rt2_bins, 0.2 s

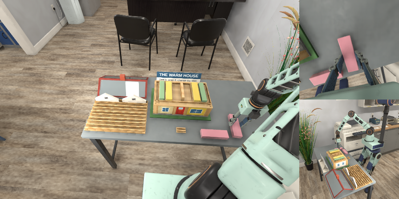R 422 -309 34, 0 0 -100, -8 -100 0, 43. Base. Camera -4 141 729, 63 5 -78, 7 -100 0

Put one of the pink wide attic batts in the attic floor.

0 128 128 130 128 128 128 186 128 128 128
